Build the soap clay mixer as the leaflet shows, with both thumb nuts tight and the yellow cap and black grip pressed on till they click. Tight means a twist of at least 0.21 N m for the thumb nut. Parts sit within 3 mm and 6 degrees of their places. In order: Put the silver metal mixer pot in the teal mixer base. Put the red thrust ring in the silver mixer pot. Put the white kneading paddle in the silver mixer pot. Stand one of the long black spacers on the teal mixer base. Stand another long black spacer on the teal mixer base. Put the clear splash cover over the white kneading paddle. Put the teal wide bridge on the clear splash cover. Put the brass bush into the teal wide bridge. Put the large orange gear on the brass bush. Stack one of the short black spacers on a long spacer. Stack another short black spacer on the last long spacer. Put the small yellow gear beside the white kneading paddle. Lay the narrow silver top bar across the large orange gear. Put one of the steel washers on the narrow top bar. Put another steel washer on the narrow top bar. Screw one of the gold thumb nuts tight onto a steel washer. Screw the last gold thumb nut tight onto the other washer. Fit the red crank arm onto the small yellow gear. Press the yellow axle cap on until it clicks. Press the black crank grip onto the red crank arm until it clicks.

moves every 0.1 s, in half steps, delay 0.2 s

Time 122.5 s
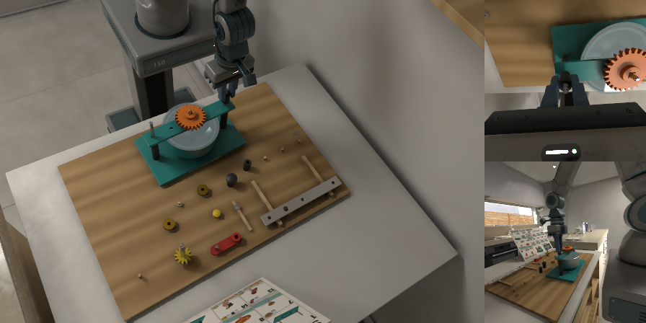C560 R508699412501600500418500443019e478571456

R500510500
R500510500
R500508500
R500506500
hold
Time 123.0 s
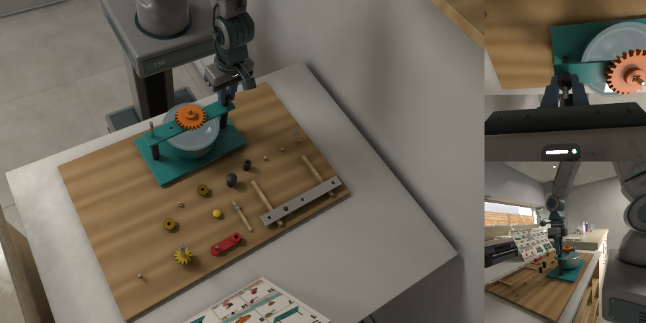C560 R509702412501600500418500443019e480572454

hold
R500500500
hold
hold
hold
R500500500500500500514
R500500500500500500513
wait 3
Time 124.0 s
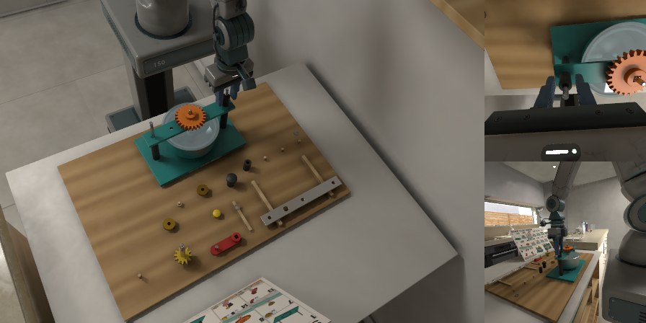C560 R509702412501600500418500443032e480572454

hold
R500492500
R500482500
R500464500
R502448496
R513440479
R524446457
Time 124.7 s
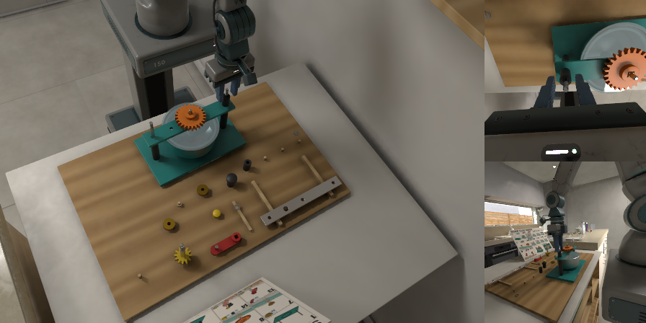C560 R509696412501600500418500443032e478570457

R539474433
R547502415
R551518408
R549524412500502500500
R540546427
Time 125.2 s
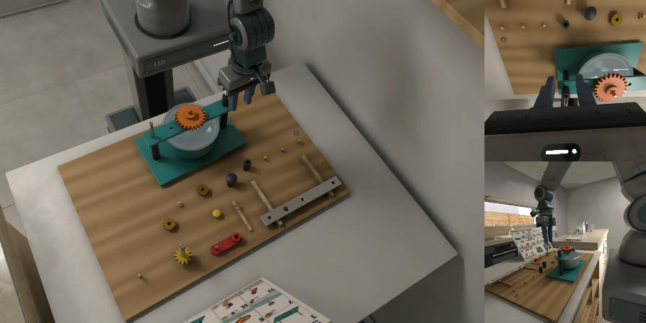C560 R518689396500600500418500443032e480572454

R531572443
R518592466
R507600486
R499602498
R497598499
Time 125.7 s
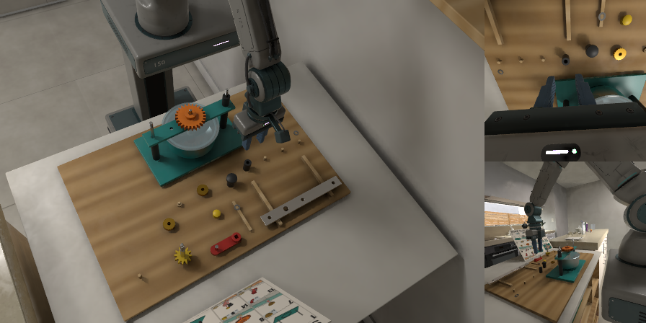C560 R526706381500600501417500444032e492584434

R498584501
R500566500
R500544500
R500526500
R498512501
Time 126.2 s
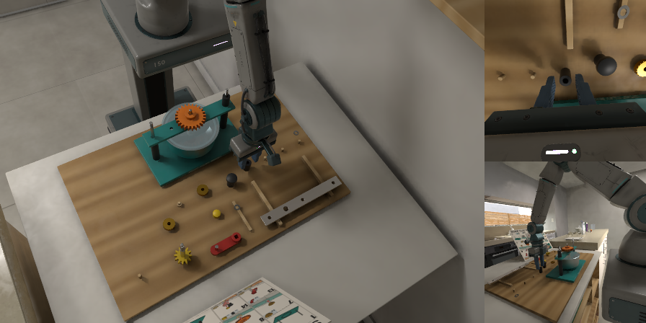C560 R526729380500600500417500444032e499596422

hold
hold
R500498500
hold
hold
R500500500500500500468
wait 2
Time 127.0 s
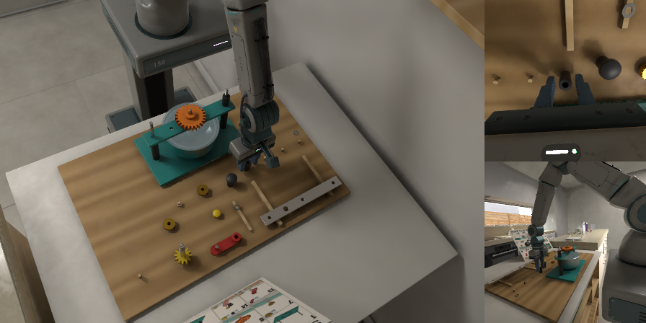C560 R526731381500600500417500444032e500598421

hold
hold
hold
R500490500
R500480500
R500462500
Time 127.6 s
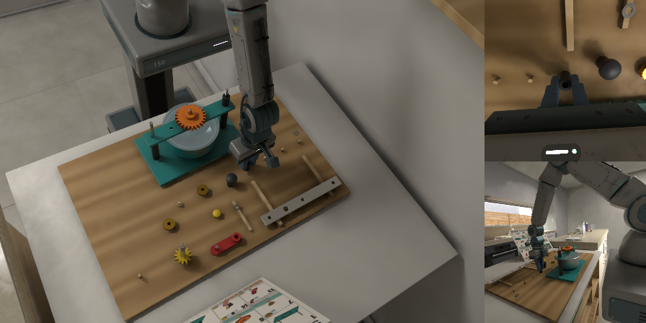C560 R526731381500600500417500444019e500599421

R500446500
R500424500
R498410501
R498400501
R498398501
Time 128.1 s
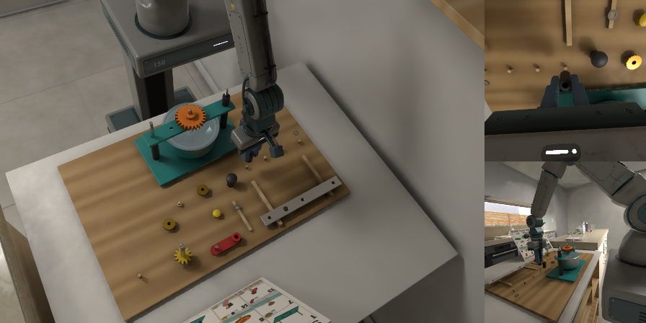C560 R526716380501600500417500444019e497591427

R490398500
R477402501
R455414501
R433428502
R415452502
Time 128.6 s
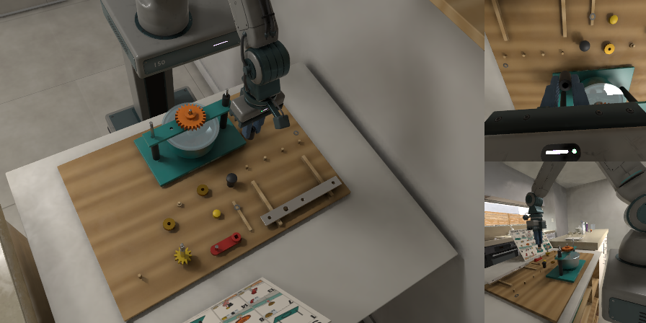C560 R523689381501600500417500444019e487579440

R401474504
R396488503
R395496501
R395500501
R396500503
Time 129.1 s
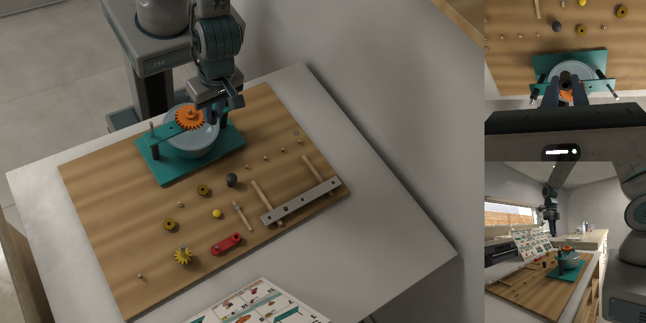C560 R498680382501600500417501444019e474572450

R398500506
R404500504
R422508502
R443516502
R469520501
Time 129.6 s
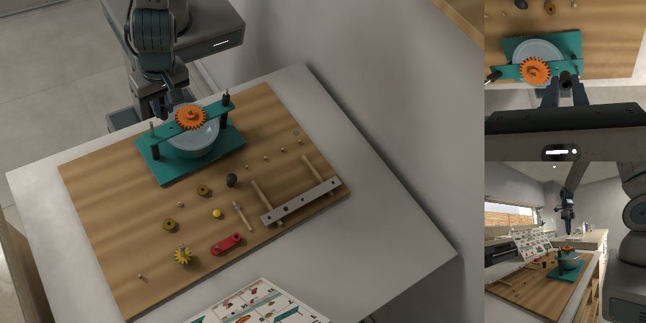C560 R471680382501600500417501444019e466570454

R488520501
R497512499
hold
hold
hold
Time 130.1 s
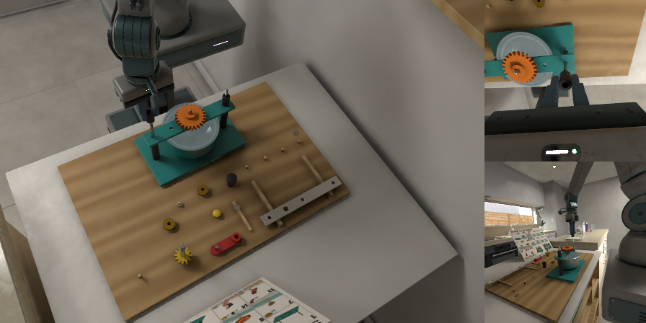C560 R465684383500600500417500444019e465571452

hold
R500502500
R500504500
R500508500
R500510500
R501510502
R501510502
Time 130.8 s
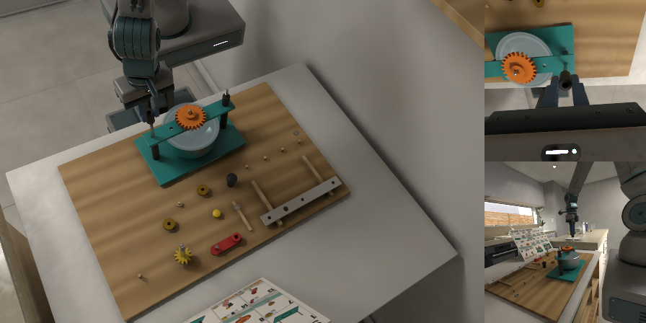C560 R465685383500600500417500444019e465571451

R500512500
R499512498
R500512500
R500510500
R500510500
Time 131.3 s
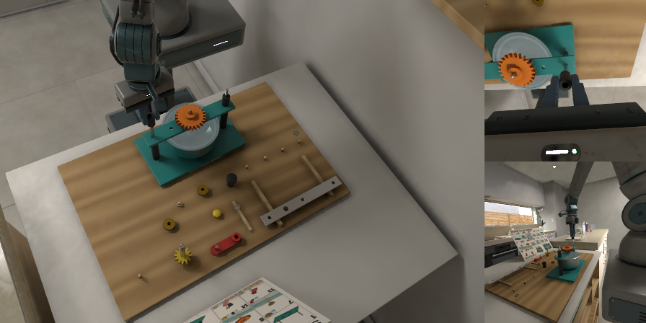C560 R465688383500600500417500444019e465571449

R500510500
R500510500
R500510500
R500512500
R500512500
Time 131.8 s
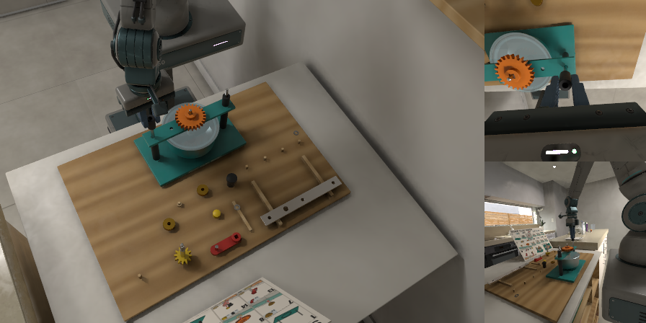C560 R465691383500600500417500444019e466572447

R500510500
R500510500
R500512500
R500512500
R500510500
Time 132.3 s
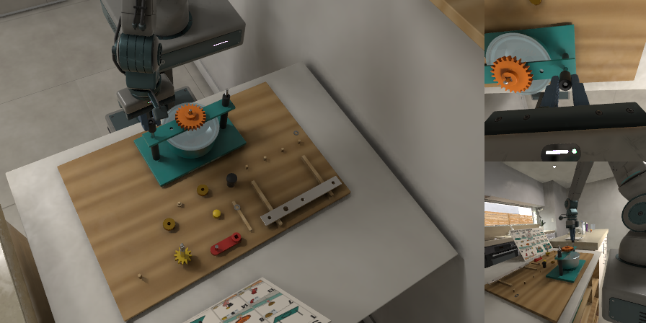C560 R465694383500600500417500444019e466573445

R500510500
R500510500
R500510500
R500510500
R500512500
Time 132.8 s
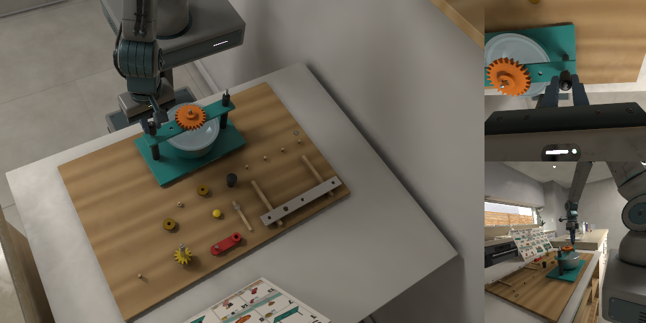C560 R465697383500600500417500444019e466574443

R500512500
R500510500
R500510500
R500510500
R500510500
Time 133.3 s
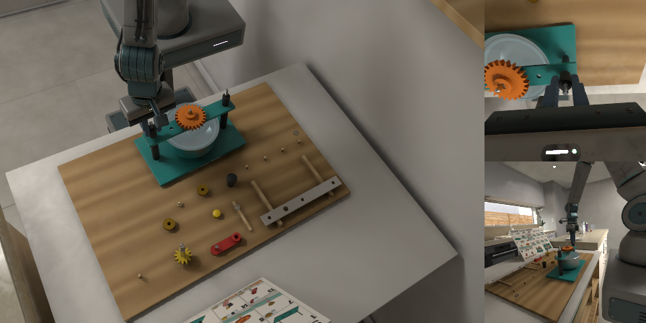C560 R465700383501600500417500444019e466575441

R500508500
R500506500
hold
R500500500
hold
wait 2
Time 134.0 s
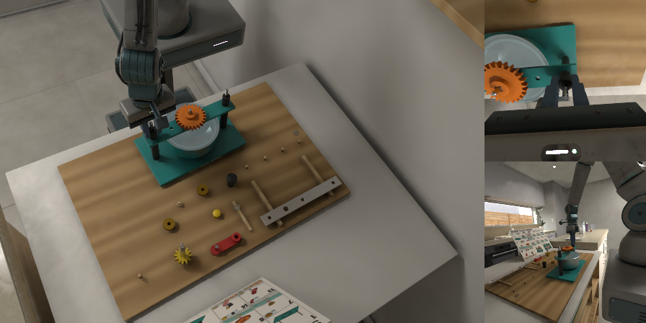C560 R465702383500600500417500444019e466576439

hold
hold
R500500500500500500515
R500500500500500500513
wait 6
R498492501
R501480502
R501462502
R502448496
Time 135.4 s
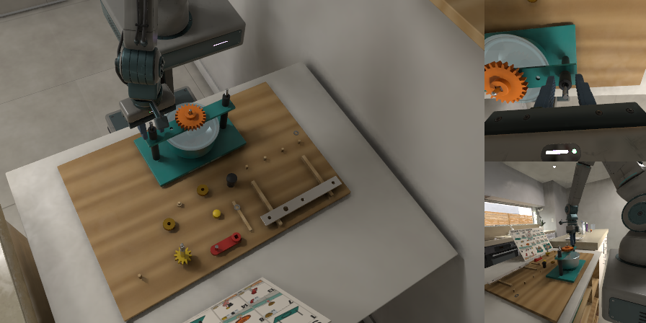C560 R465701383500600500417500444032e466576440

R509444474
R519452446
R527478422
R531504407
R535514402
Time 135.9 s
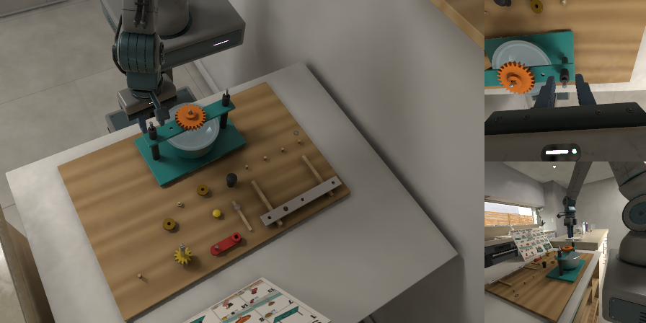C560 R467689377501600500417500444032e466573444

R535514402500502500503
R536514403
R536514403497500499496
R535514402497500499500
R535514402
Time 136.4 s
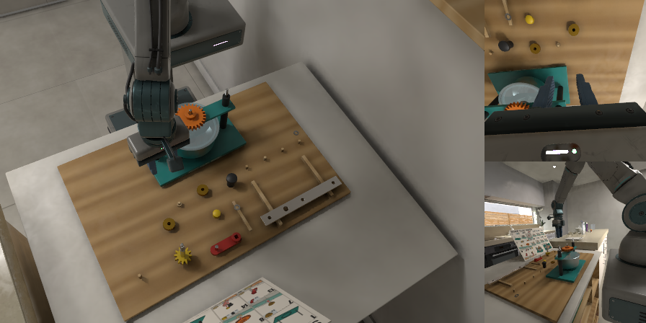C560 R476691351500600501417501445035e472585425

R535514402500502500500
R534518404
R528536416
R521560435497500499503
R511582463
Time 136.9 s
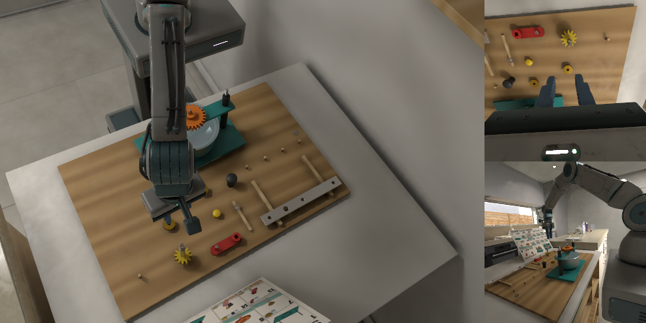C560 R486695325500600501416501446031e477604406

R504590485497500499496
R499582498
R498566501500500500500
R500544500
R500528500
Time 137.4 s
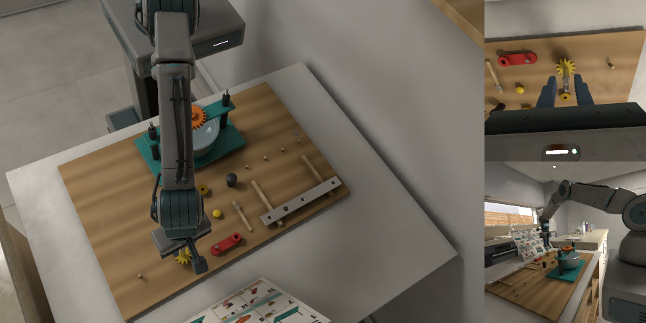C560 R489715316500600500416500446028e479622396

R500512500
hold
hold
hold
hold
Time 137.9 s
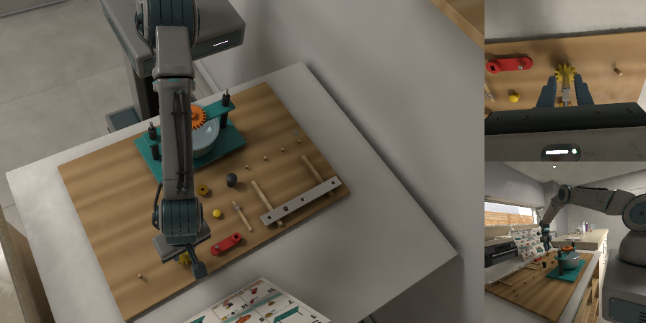C560 R489722316500600500416500446028e479626394

R500500500500500500472
hold
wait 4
R500492500
R500482500
R501466502
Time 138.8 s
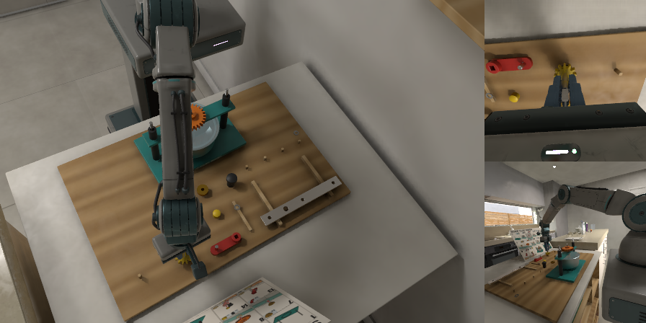C560 R489722316500600500416500446011e479626394

R501450502
R499430503
R499416506
R498410518
R499412534
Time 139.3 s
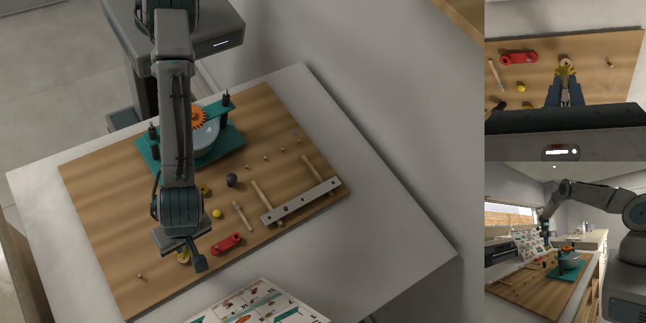C560 R489709316500600500416500446011e478620397

R498422554
R496438573
R493456587500498500500
R492470592
R494480595
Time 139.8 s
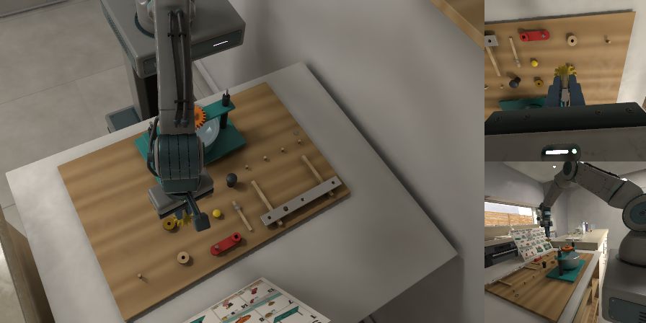C560 R488689330500600500416500445011e477601409

R494484595
R496484597503498501500
R494486598
R490488596
R484490595
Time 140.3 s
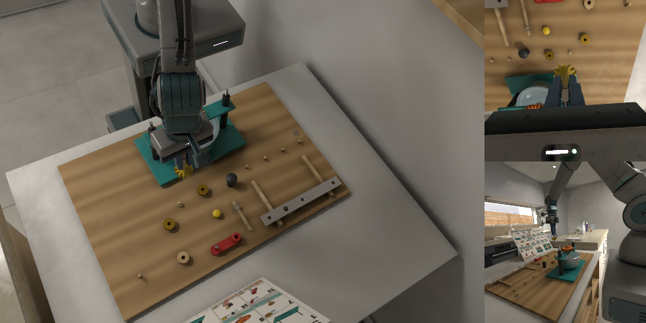C560 R486684356500600500417500444011e475583429

R473492593
R464496590
R461502585500500500500
R464510575
R477528552
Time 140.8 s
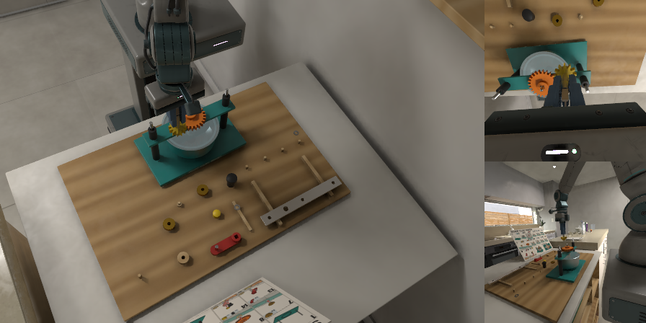C560 R480683381500600500417500444011e470572449

R490542524
R496538505
R500522500
R500508500
R500502500
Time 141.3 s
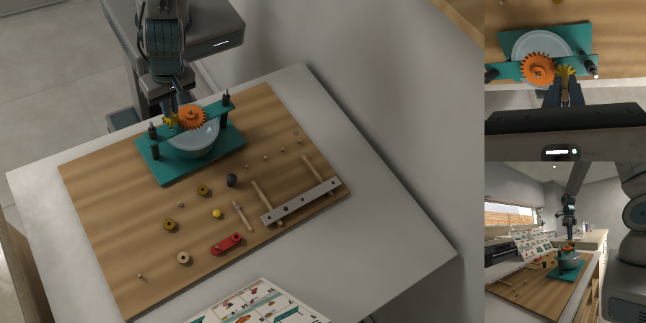C560 R475690390500600500417500444011e468570453

hold
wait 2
R500500500
R500502500
R500506500
R499506498
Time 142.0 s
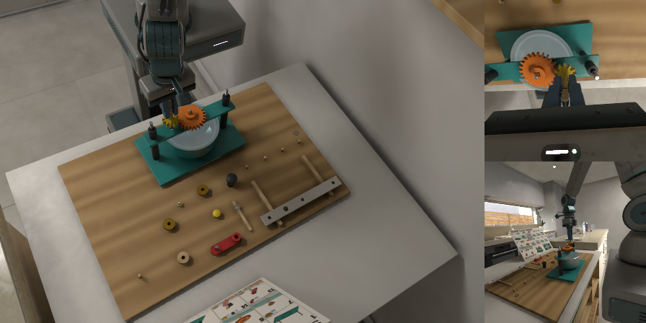C560 R475691390500600500417500444011e468571452

R499506498
R500508500
R500508500
R500508500
R500508500
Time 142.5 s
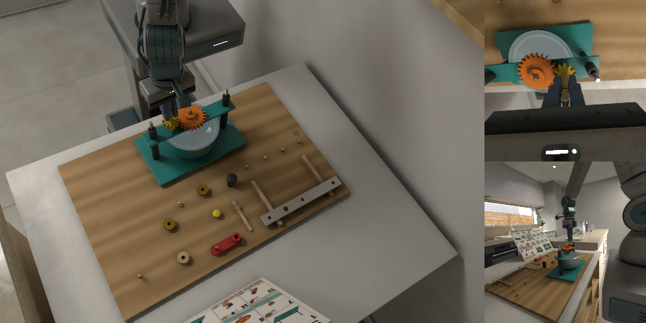C560 R475693390500600500417500444011e468571451

R500506500
R500506500
R500506500
R500508500
R500508500
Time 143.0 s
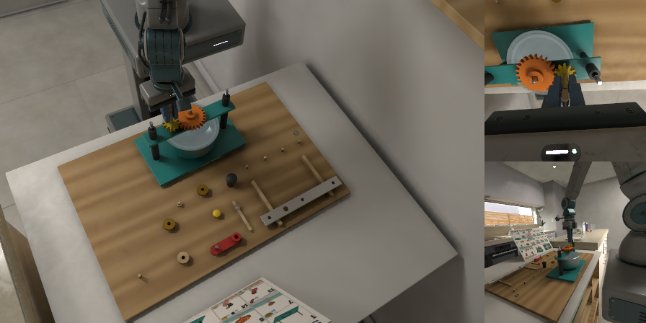C560 R475695390500600500417500444011e469572449

R500506500
R498504501
R498504501
hold
R500500500
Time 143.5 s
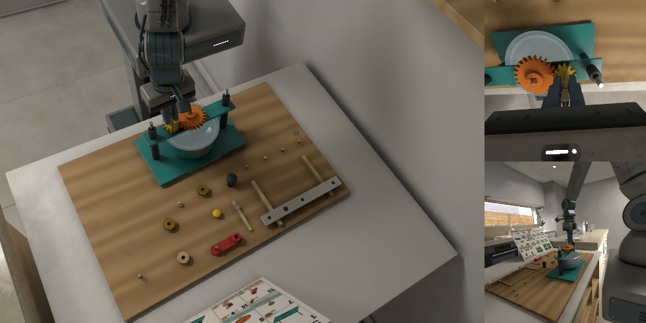C560 R475697390500600500417500444011e469572448

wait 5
R500500500500500500516
hold
hold
hold
hold
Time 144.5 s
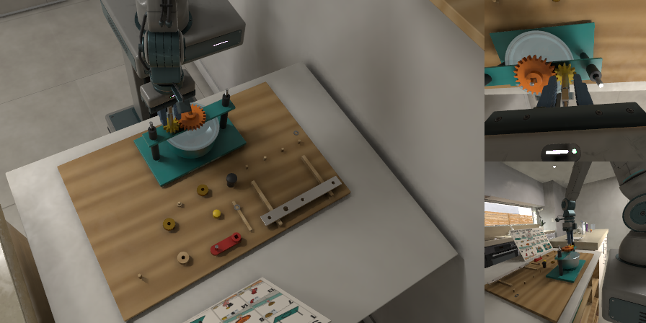C560 R475697390500600500417500444027e469572448

hold
R500492500
R500480500
R500462500
R500444500
R502424499500498500500
R508414497500494500505
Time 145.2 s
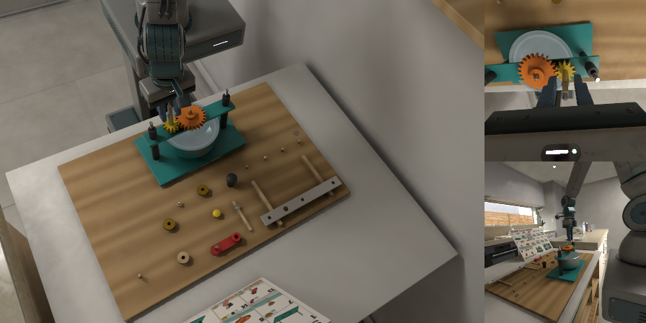C560 R475691390500600500417500444027e468571451

R531440489500482500500
R556474479500470500500
R566498472503466501500
R566504472502464499500
R565506475500464500500
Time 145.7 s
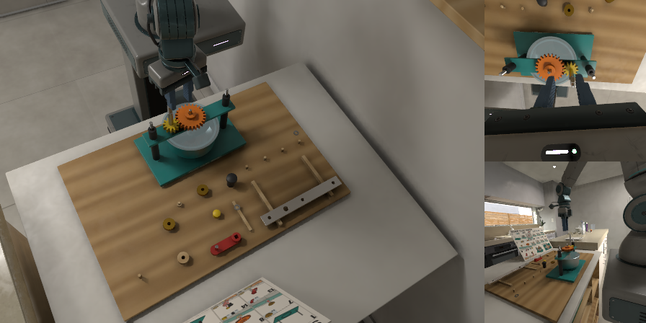C560 R484676386500600500427500431032e467569459

R566506477500464500503
R567508474500464500500
R566506472499464498500
R565506475499466498500
R565508475500466500504
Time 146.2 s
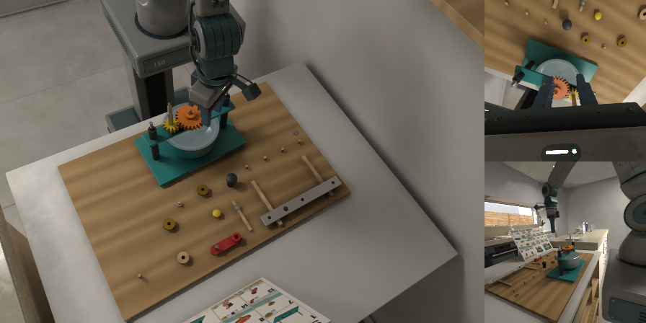C560 R502678379500600501454500411035e473572449

R567514474500464500500
R569520473499464498500
R570528475499464498500
R571536473500464500500
R575546471500466500500
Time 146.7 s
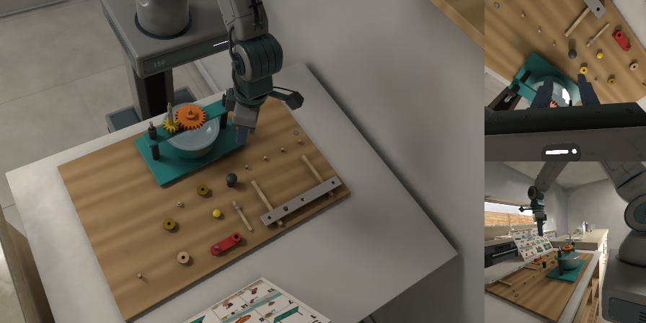C560 R520682372500600500486501401039e480578439

R575554471500466500504
R577560475499464498500
R575564476499464498500
R577568475499464498500
R576568473497466499500
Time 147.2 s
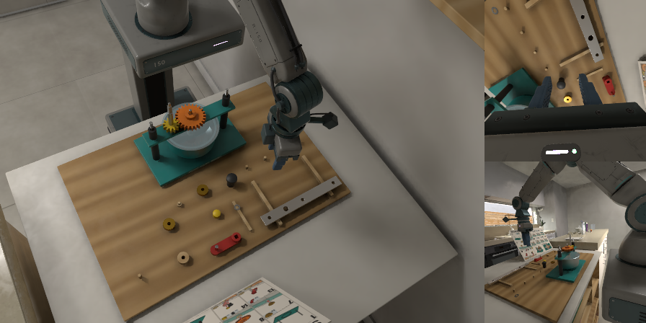C560 R541696365500600501519501402043e492590425

R574568474499466498500
R569570477500468500503
R553580481500476500500
R537588487499484498496
R519580492497492499500
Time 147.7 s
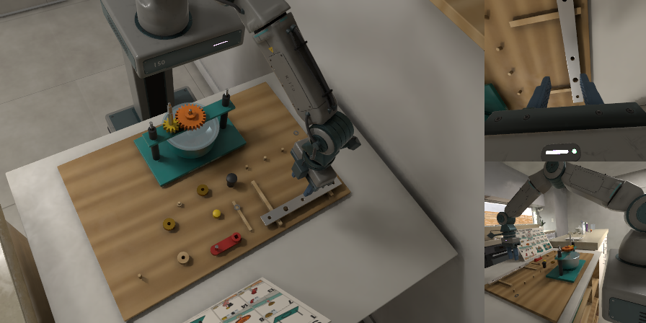C560 R560715359499600501549501413046e504610413

R505564497
R500544500499500498500
R498528501
hold
R500502500
